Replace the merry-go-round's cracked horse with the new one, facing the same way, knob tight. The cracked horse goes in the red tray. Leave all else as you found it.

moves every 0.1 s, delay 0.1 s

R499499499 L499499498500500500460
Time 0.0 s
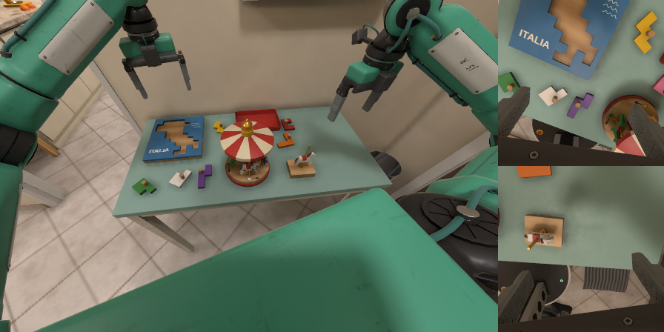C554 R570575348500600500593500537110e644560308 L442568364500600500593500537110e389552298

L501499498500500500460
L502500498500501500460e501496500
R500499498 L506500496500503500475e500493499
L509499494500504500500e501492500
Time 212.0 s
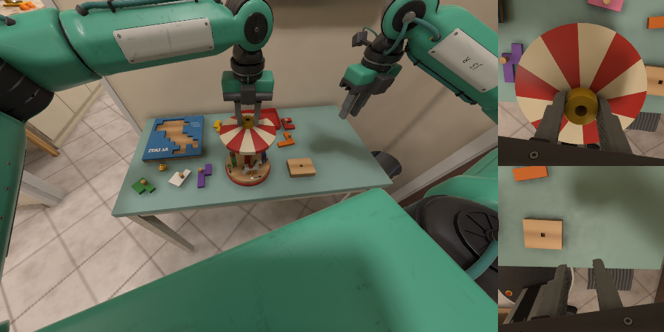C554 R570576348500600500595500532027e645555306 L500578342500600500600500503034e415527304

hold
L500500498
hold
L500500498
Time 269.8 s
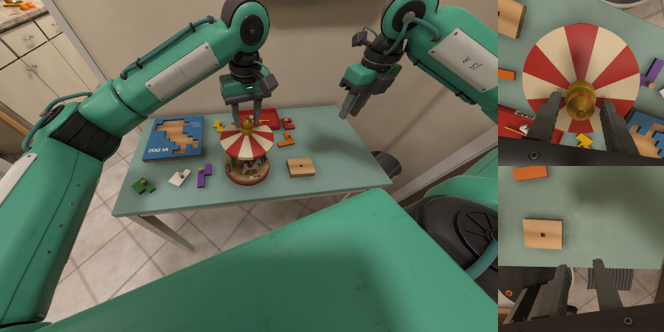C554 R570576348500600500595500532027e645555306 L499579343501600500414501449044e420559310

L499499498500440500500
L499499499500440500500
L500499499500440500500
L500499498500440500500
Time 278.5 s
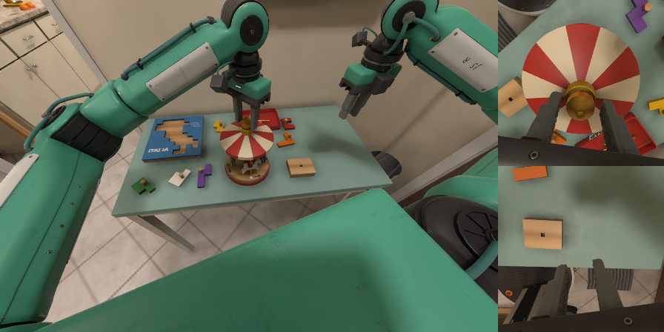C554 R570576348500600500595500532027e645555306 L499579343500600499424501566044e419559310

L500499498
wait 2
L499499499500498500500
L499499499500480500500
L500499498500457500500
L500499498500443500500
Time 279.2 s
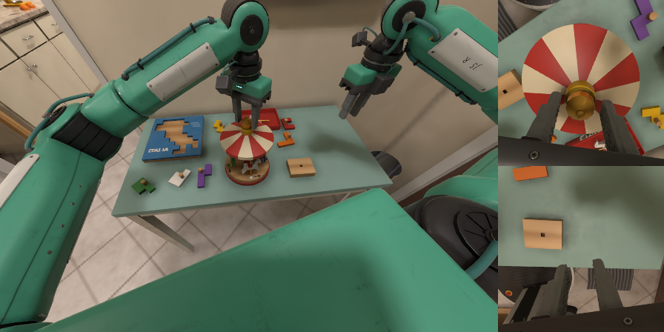C554 R570576348500600500595500532027e645555306 L499579343501600499408501539044e420560310

L500499499500440500500
L500499499500440500500
L500499499500439500500
L499499499500440500500
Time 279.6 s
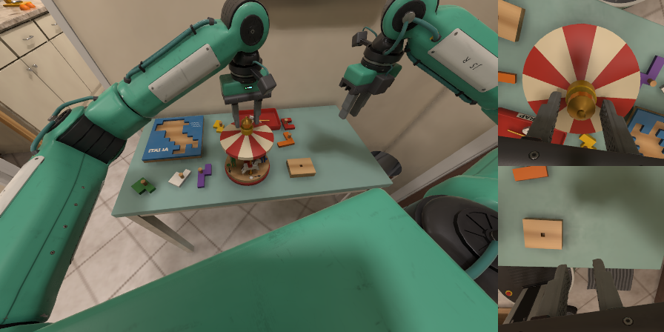C554 R570576348500600500595500532027e645555306 L499579343501600500412501452044e420562310

L499500499499440500500
L499500499499440500500
L500499499500440500500
L500499498500440500500
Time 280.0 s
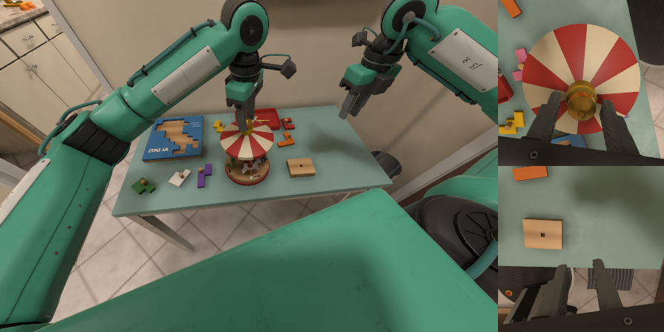C554 R570576348500600500595500532027e645555306 L499579343501600500482500402044e421564310

L499499498500439500500
L499499499499440500500
L499499499499441500500
L500499498500460500500
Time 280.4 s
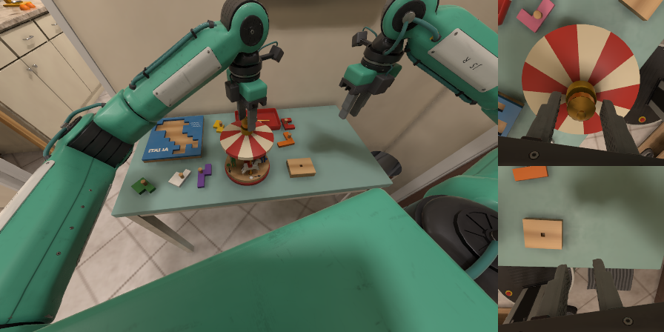C554 R570576348500600500595500532027e645555306 L499579343501600500565499424044e422565310

L500499498500484500500
L499499499500497500500
hold
hold
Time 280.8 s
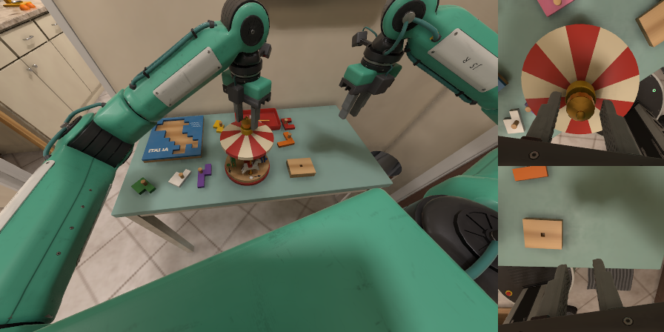C554 R570576348500600500595500532027e645555306 L499579343501600500576500435044e422565310

hold
L500499498500500500495
hold
hold
L499499499500500500495
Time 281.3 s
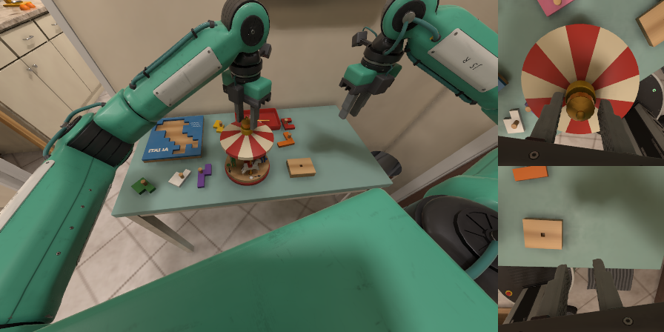C554 R570576348500600500595500532027e645555306 L499579343501600500576500435039e422565310

hold
L499499499500500500495
hold
L499499498500500500495
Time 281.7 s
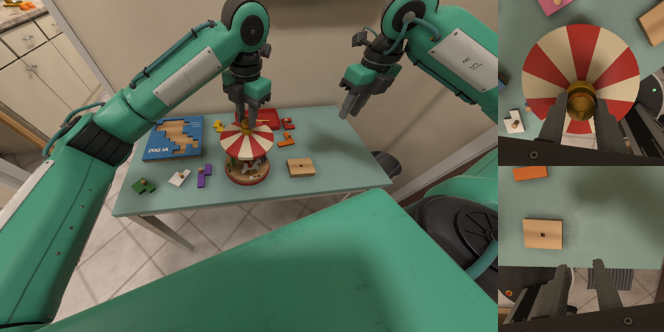C554 R570576348500600500595500532027e645555306 L499579343501600500576500435029e422565310

hold
L499499498500500500495
hold
hold
hold
L500499499
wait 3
L499499499501506500500
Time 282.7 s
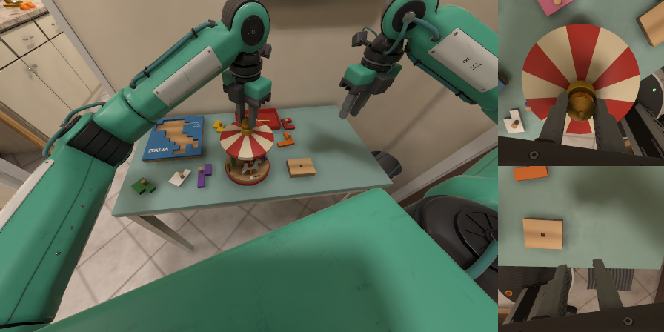C554 R570576348500600500595500532027e645555306 L499579343500600500576500435028e422565310

L499499499501522500500
L499499499500535500500
L499499499500539500500
L500499499501540500500
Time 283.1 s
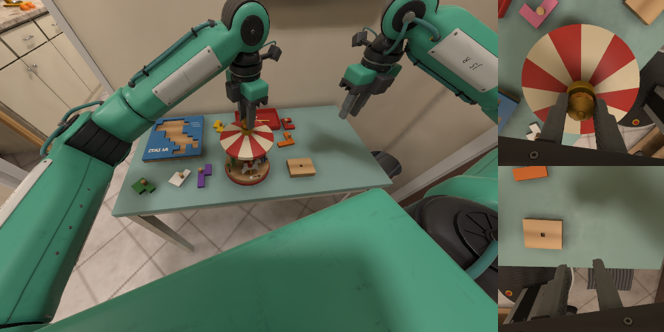C554 R570576348500600500595500532027e645555306 L499579343501600500541500409028e421564310

L500499499501540500500
L499499499501540500500
L499499499501540500500
L499499499501540499500
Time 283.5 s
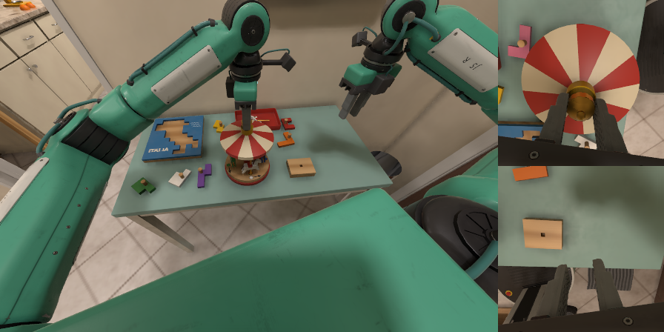C554 R570576348500600500595500532027e645555306 L499579343501600500482500402028e421562310

L500499499501540499500
L500499498501540500500
L500499498501540500500
L499499499501540500500
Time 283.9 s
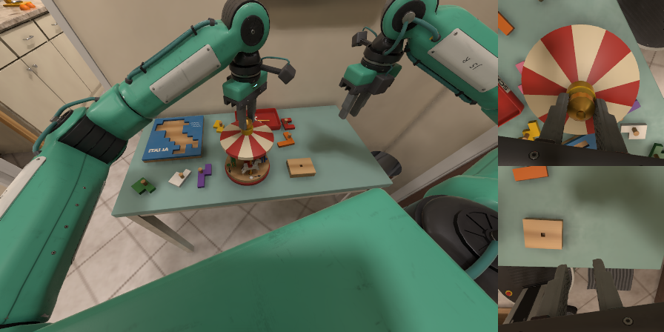C554 R570576348500600500595500532027e645555306 L499579343501600499430500429028e420561310

L499499499501540499500
L499499499501540499500
L499499499501540499500
L500499499501540500500
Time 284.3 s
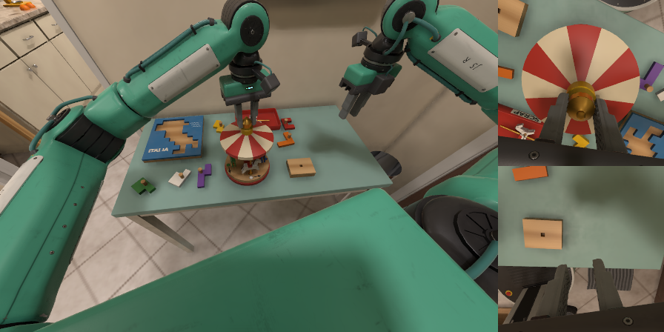C554 R570576348500600500595500532027e645555306 L499579343501600499402501480028e420561310

L500499499500540500500
L499499499500540500500
L499499498500540499500
L499499499501540499500
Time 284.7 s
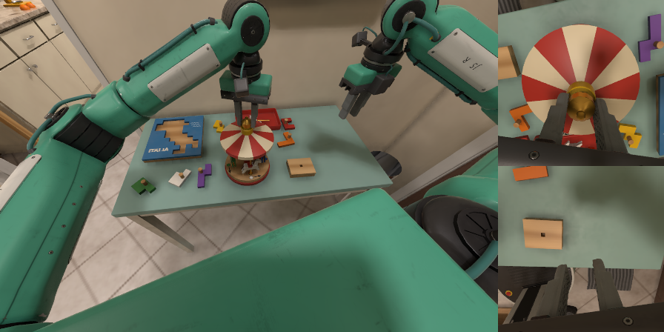C554 R570576348500600500595500532027e645555306 L499579343500600499408501539028e420560310

L500499499500534499500
L500499499500519500500
hold
hold
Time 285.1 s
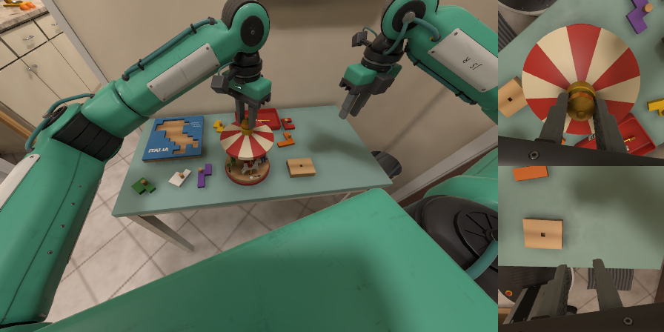C554 R570576348500600500595500532027e645555306 L499579343500600499424501566028e420559310

L500499499500500500516
hold
hold
hold
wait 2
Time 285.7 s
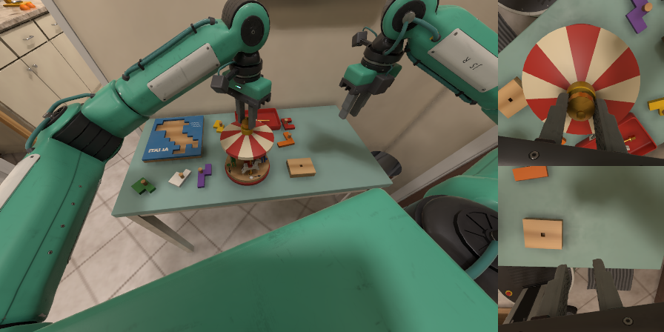C554 R570576348500600500595500532027e645555306 L499579343500600499425501566044e420559310

L499499498
hold
hold
hold
L499499499500491500500
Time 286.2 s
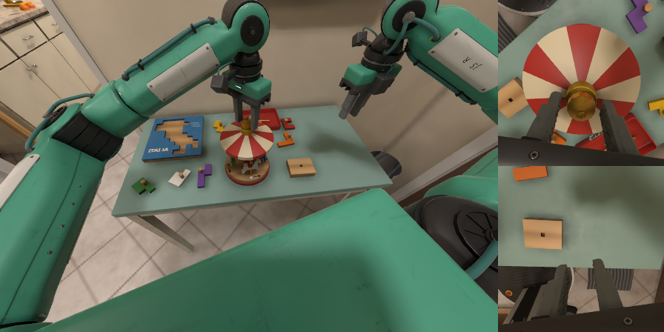C554 R570576348500600500595500532027e645555306 L499579343500600499425501566044e420559310

L499499499500468500500
L500499499500448500500
L500499499500440500500
L500499499500440500500
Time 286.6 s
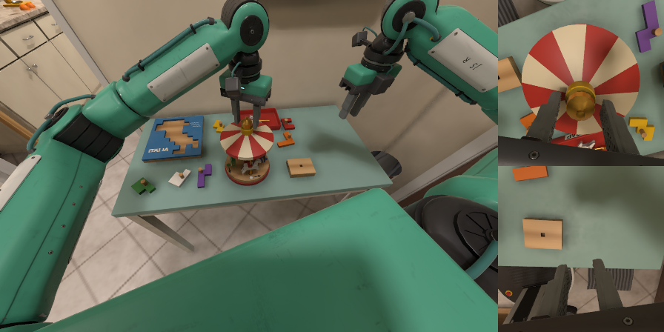C554 R570576348500600500595500532027e645555306 L499579343501600499402501518044e420561310

L500500498500440500500
L500500498500439500500
L499499499500440500500
L499499499499440500500
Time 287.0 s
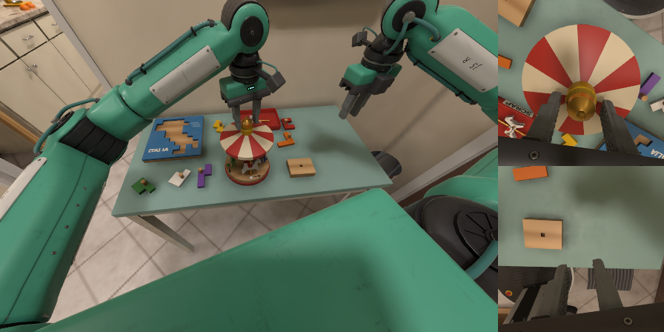C554 R570576348500600500595500532027e645555306 L499579343501600500425501434044e421563310

L499499499499439500500
L500499499500439500500
L500499498500440500500
L499499498500440500500
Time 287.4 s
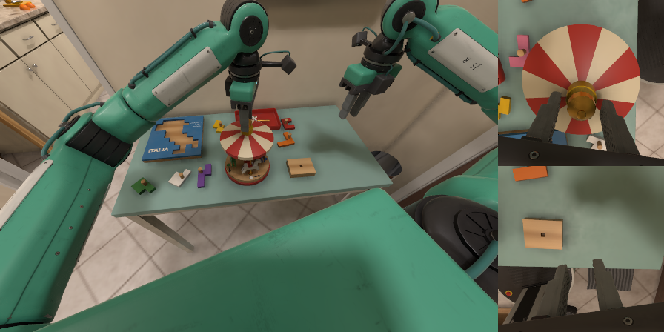C554 R570576348500600500595500532027e645555306 L499579343501600500505500400044e422565310

L499499499499440500500
L499499499499449500500
L499499499500472500500
hold
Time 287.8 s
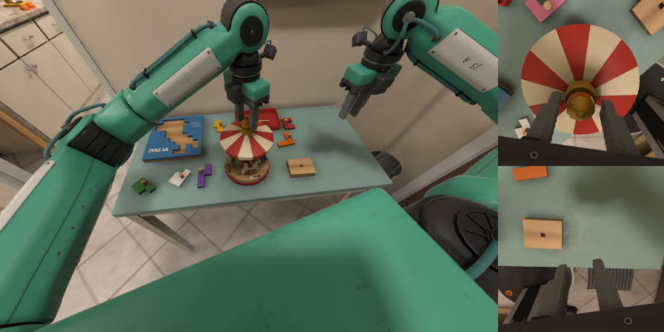C554 R570576348500600500595500532027e645555306 L499579343501600500574499433044e422565310

hold
hold
hold
L499499499500500500495
hold
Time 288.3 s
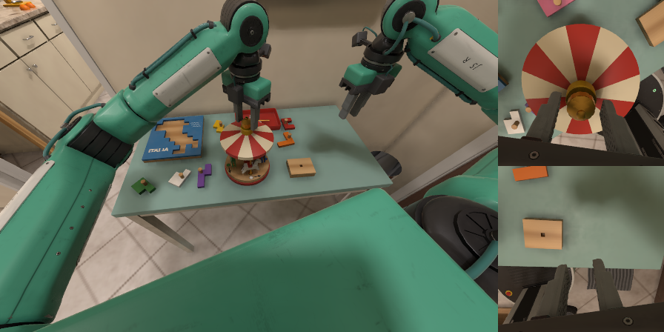C554 R570576348500600500595500532027e645555306 L499579343501600501575500434041e422565310

L500499498500500500495
L500499498
L500499499500500500495
L499499499
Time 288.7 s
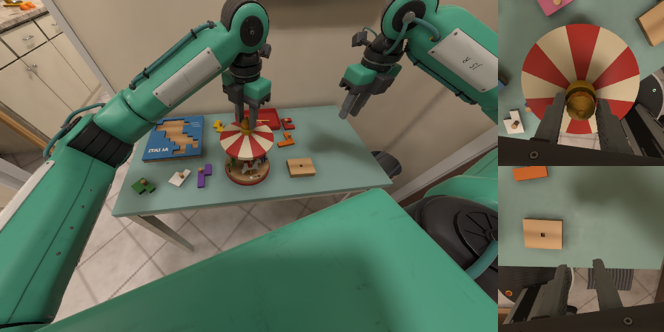C554 R570576348500600500595500532027e645555306 L499579343501600500575500434029e422565310

L499499498500500500495
hold
L499499499500500500495
hold
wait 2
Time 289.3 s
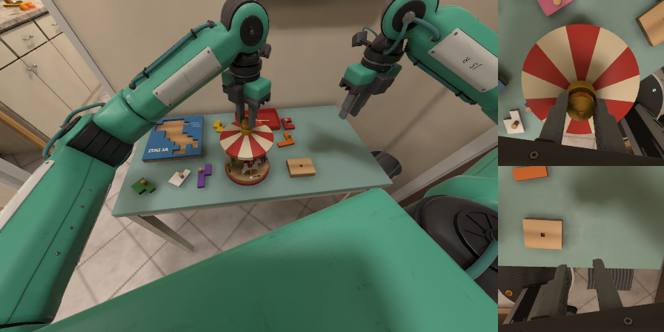C554 R570576348500600500595500532027e645555306 L499579343501600500576500434028e422565310

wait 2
L499499498500506500500
L499499498500521500500
L499499498501535500500
L500499499501540500500
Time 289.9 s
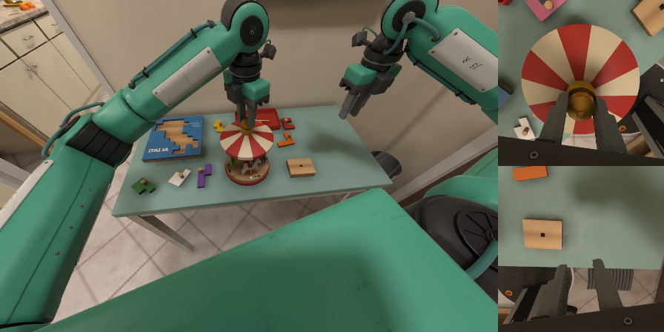C554 R570576348500600500595500532027e645555306 L499579343501600500554500416028e421564310

L500499499501540500500
L500499499501540500500
L500499499501540500500
L499499499501540500500
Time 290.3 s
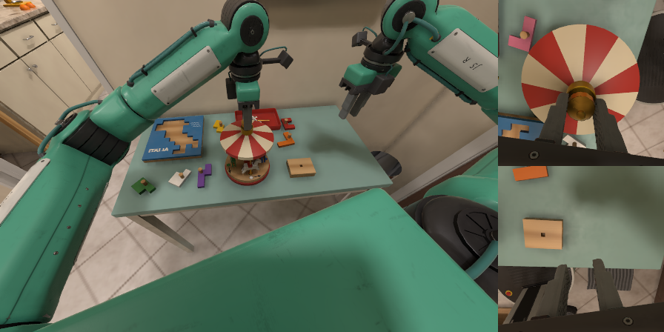C554 R570576348500600500595500532027e645555306 L499579343501600500497500400028e421563310

L499499499501540500500
L499499499501540500500
L499499499501540500500
L500499499501540499500
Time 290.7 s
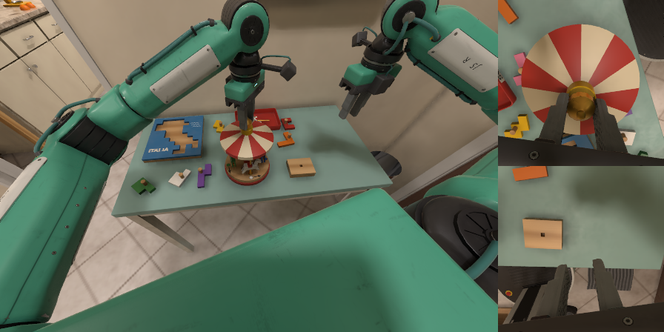C554 R570576348500600500595500532027e645555306 L499579343501600499441500419028e420562310

L500499499501540499500
L500499499501540499500
L499499499501540499500
L499499499501540499500
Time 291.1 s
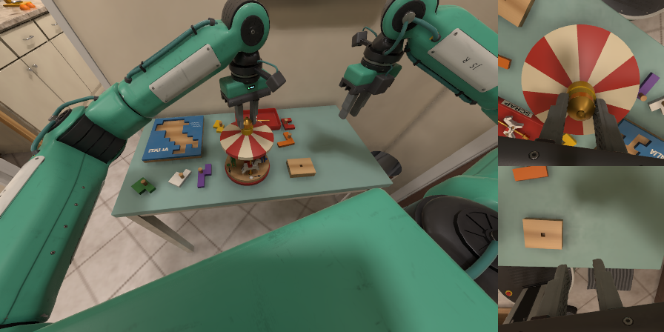C554 R570576348500600500595500532027e645555306 L499579343501600499406500466028e420561310

L500499499501540499500
L500499499501540500500
L500499499501540500500
L499499499500540499500
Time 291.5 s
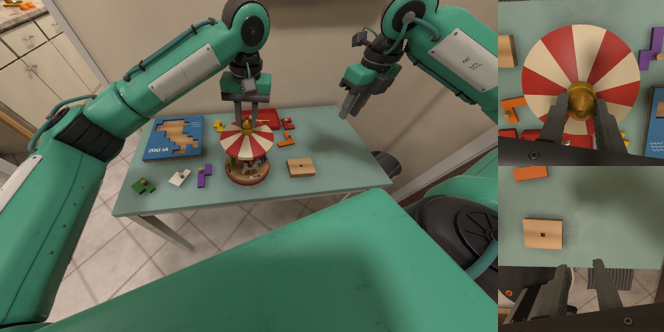C554 R570576348500600500595500532027e645555306 L499579343500600499403500525028e420560310

L499499499500540499500
L500499499500534500500
L500499499500519500500
hold
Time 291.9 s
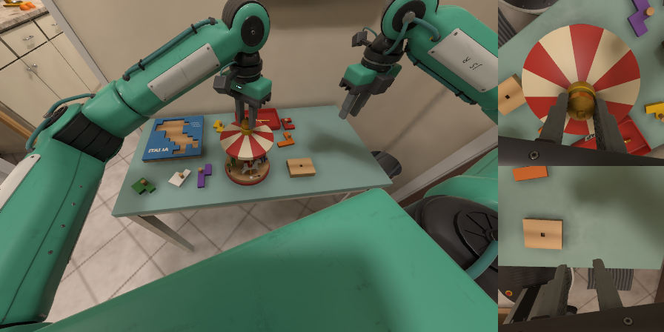C554 R570576348500600500595500532027e645555306 L499579343500600499424500565028e420559310

hold
L500499499500500500516
hold
hold
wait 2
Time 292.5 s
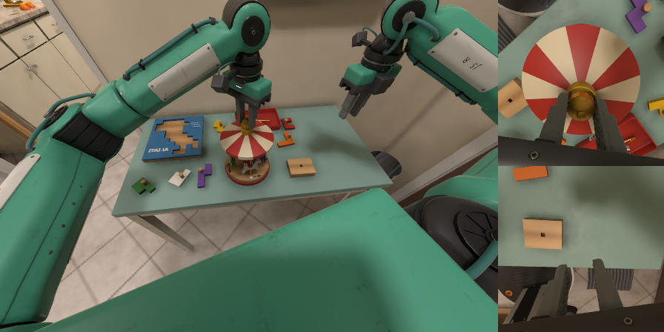C554 R570576348500600500595500532027e645555306 L499579343500600499425501566043e420559310

hold
L499499498
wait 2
L499499499500498500500
L499499499500480500500
L500499498500457500500
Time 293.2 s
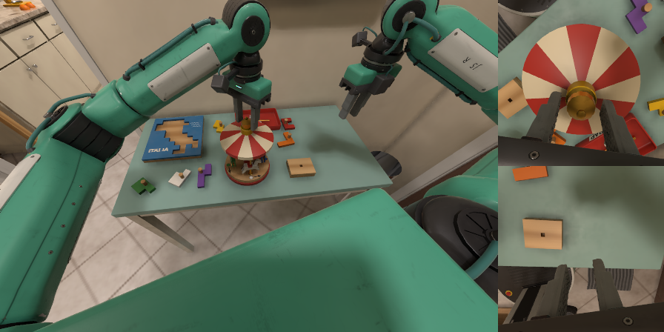C554 R570576348500600500595500532027e645555306 L499579343500600499422501562044e420560310

L500499498500443500500
L500499498500440500500
L499499499500440500500
L499500499500440500500
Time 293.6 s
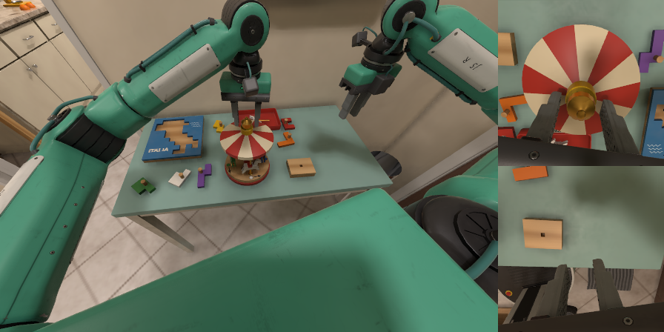C554 R570576348500600500595500532027e645555306 L499579343501600499401501485044e420562310

L500500499500439500500
L500499498499439500500
L499499498499440500500
L499499499500440500500
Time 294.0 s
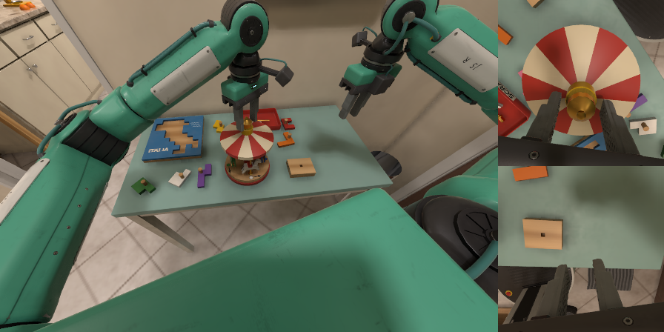C554 R570576348500600500595500532027e645555306 L499579343502600499450500413044e421564310

L500499499500439500500
L500499499499440500500
L499499499499440500500
L498499499500441500500
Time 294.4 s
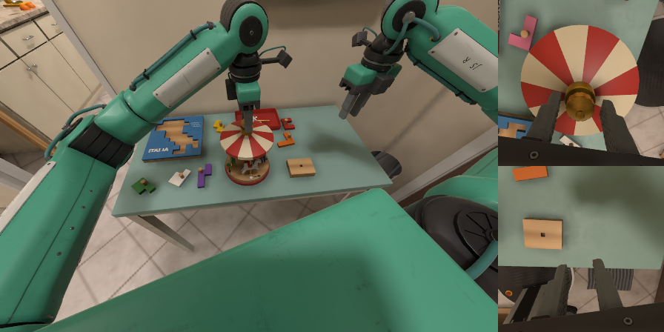C554 R570576348500600500595500532027e645555306 L499579343502600500537499407044e422566310

L499499499500460500500
L499499499500484500500
L499499498500497500500
hold
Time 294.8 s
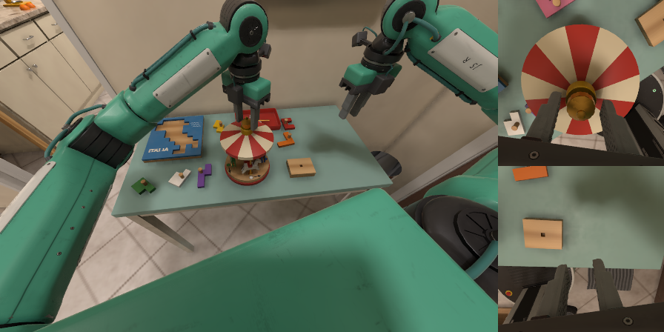C554 R570576348500600500595500532027e645555306 L499579343501600501575500434044e422566310

L500499499
L500499499
hold
hold
L499499499500500500495
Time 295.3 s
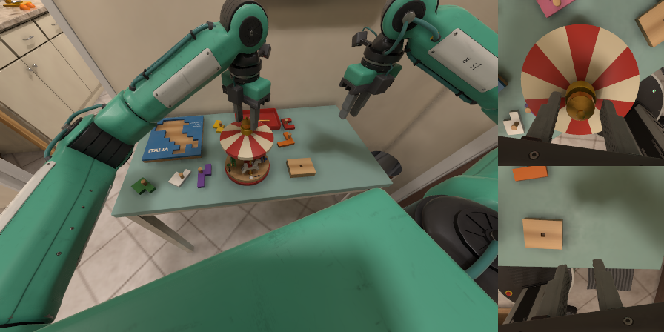C554 R570576348500600500595500532027e645555306 L499579343501600501575499434044e422566310

hold
L500499498500500500495
L500499498
L499499499500500500495
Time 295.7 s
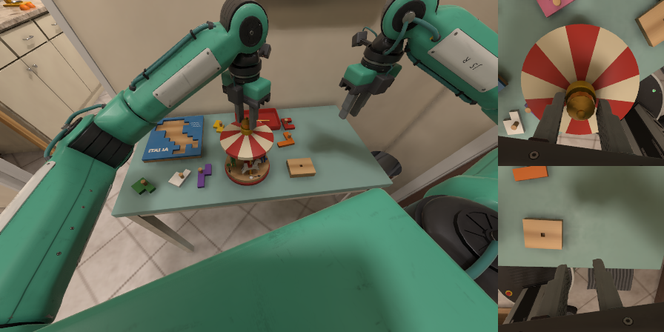C554 R570576348500600500595500532027e645555306 L499579343501600501575499434035e422566310

L499499499
L499499499500500500495
hold
L499499498500500500495
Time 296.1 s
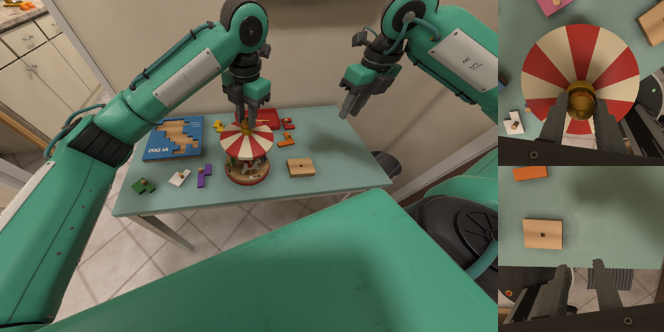C554 R570576348500600500595500532027e645555305 L499579343501600500575499434028e422566310

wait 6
L500499499501506500500
L500499499501521500500
L500499499501535500500
L500499499500540500500
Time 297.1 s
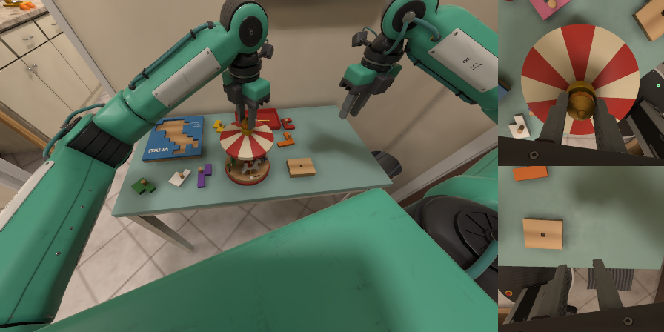C554 R570576348500600500595500532027e645555306 L499579343502600500560499420028e421565310

L499499499501540500500
L499499498501540500500
L500499499501540500500
L500499499501540500500
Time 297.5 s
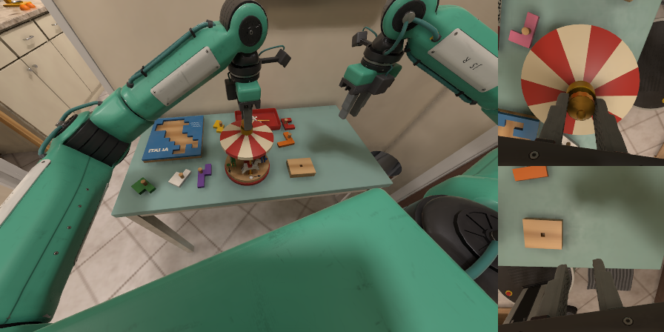C554 R570576348500600500595500532027e645555306 L499579343502600500504500400028e421563310

L500499499501540500500
L500499498501540500500
L499499498501540500500
L499499498501540500500
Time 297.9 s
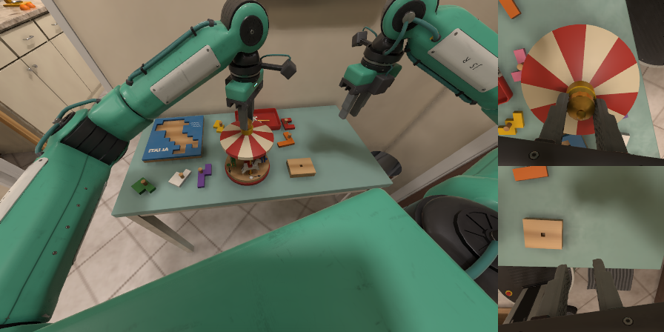C554 R570576348500600500595500532027e645555306 L499579343501600499447500415028e421562310

L500499498501540499500
L500499498501540499500
L500499498500540499500
L499499499500540499500
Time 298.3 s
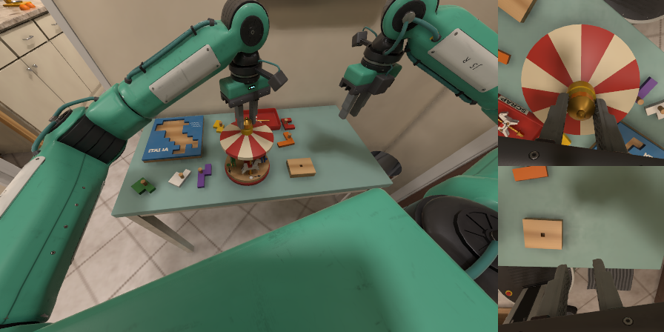C554 R570576348500600500595500532027e645555305 L499579343501600499409500459028e420561310

L499499499500540499500
L499499499501540499500
L500499499501540499500
L500499499500540500500
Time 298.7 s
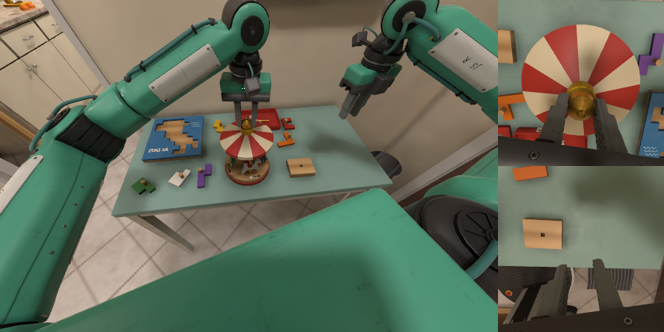C554 R570576348500600500595500532027e645555306 L499580343500600499402500518028e420560310

L500499499500540500500
L499499499500533500500
L499499498501519499500
hold
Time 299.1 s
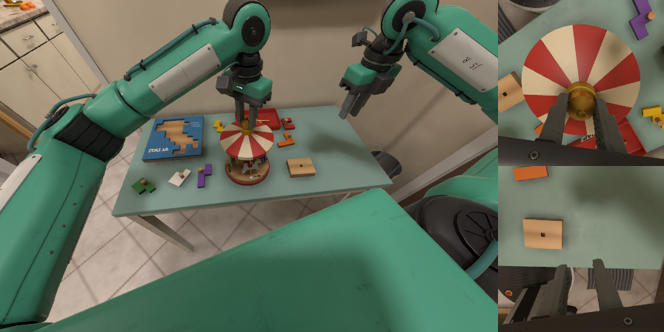C554 R570576348500600500595500532027e645555306 L499580343500600499423500564028e420560310

L499499498500501500500
hold
hold
L499499498500500500516
hold
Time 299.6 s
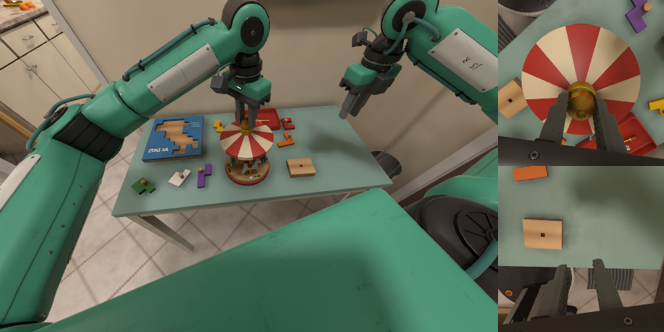C554 R570576348500600500595500532027e645555306 L499580343500600499425500566028e419560310

hold
L500499499
hold
hold
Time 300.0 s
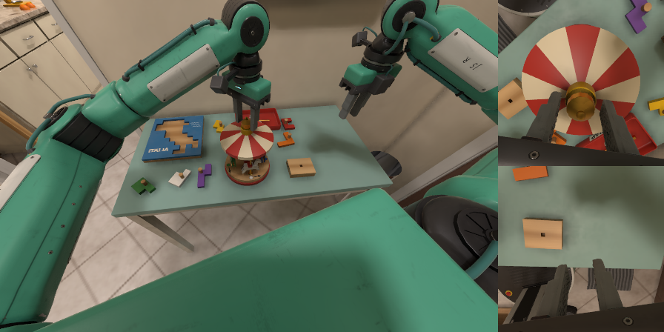C554 R570576348500600500595500532027e645555306 L499580343500600499425501566044e420560310

hold
L499499499500491500500
L499499499500468500500
L500499498500448500500
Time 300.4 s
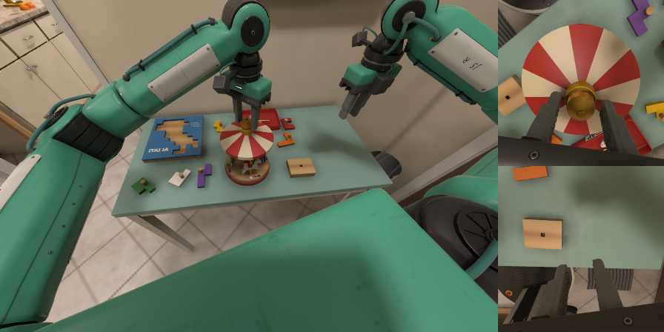C554 R570576348500600500595500532027e645555306 L499579343500600499413501549044e420560310

L500499498500441500500
L500499499500440500500
L499499499500439500500
L499499499500439500500
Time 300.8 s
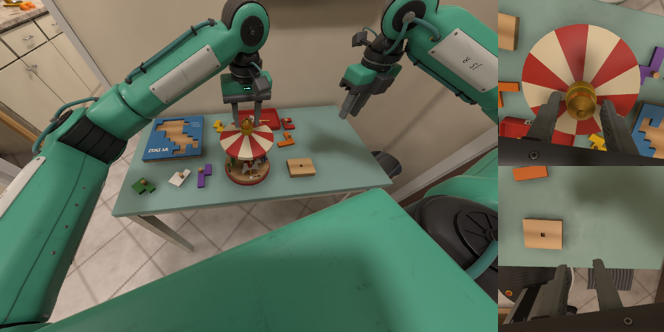C554 R570576348500600500595500532027e645555306 L499579343501600499407501463044e420562310

L499499498500440500500
L500500498499440500500
L500500499499440500500
L499499500500439500500
